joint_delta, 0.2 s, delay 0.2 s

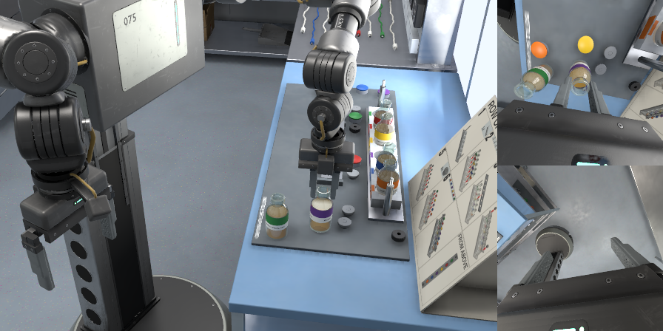R joints -18 125 18 117 -71 27 133, 395 -487 319, 0 0 -100, 0 -100 0, 110. L joints 97 8 -113 95 -67 5 111, 510 74 110, 0 0 -100, 91 41 0, 31. Torso joints 811. Base. Camera 935 -886 915, -44 69 -58, 84 54 0

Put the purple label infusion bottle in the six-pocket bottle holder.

R498500501501501498502500 L566565514558477545489491 T501 B500500500
